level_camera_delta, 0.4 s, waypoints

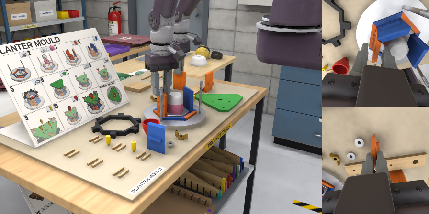R 74 376 1319, 0 100 0, 54 0 84, 9. L 2 356 1013, 0 100 0, 90 0 44, 30. Base. Camera 467, 0 38 93, 100 0 0

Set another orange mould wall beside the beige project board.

R501501499500500500491 L503505500500500500500 B500500500
